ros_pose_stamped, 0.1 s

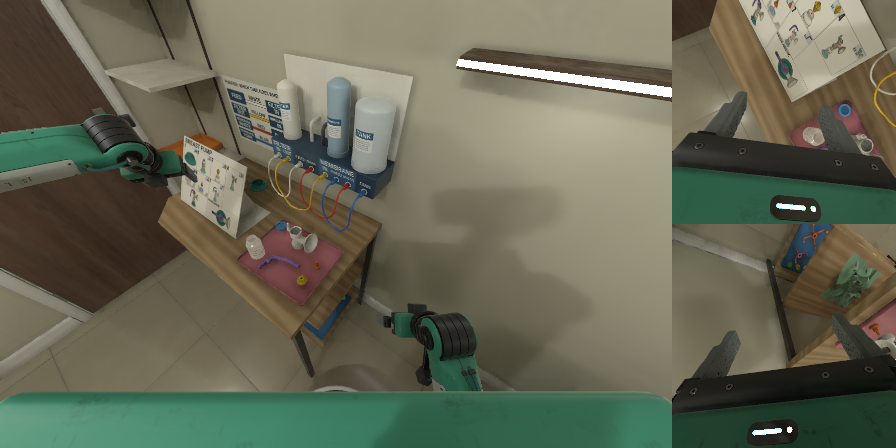R 358 -174 880, 46 12 -88, -3 99 12, 110. L 639 448 1126, 55 18 -82, 31 -95 0, 84. Base. Camera 130 6 1497, 68 0 -73, 0 -100 0
right_pose: {position: {x: 0.3577, y: -0.1742, z: 0.8800}, orientation: {x: 0.000, y: 0.969, z: 0.060, w: 0.239}}
right_gripper: {position: 0.1100}
left_pose: {position: {x: 0.6391, y: 0.4481, z: 1.1255}, orientation: {x: -0.942, y: -0.149, z: -0.298, w: 0.047}}
left_gripper: {position: 0.0845}
base: {forward: 0.0000, left: 0.0000, turn_left: 0.000}

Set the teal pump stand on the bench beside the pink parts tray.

right_pose: {position: {x: 0.3584, y: -0.1755, z: 0.8794}, orientation: {x: 0.000, y: 0.969, z: 0.061, w: 0.239}}
left_pose: {position: {x: 0.6400, y: 0.4465, z: 1.1256}, orientation: {x: -0.942, y: -0.148, z: -0.297, w: 0.048}}
base: {forward: -0.0085, left: 0.0111, turn_left: -0.024}
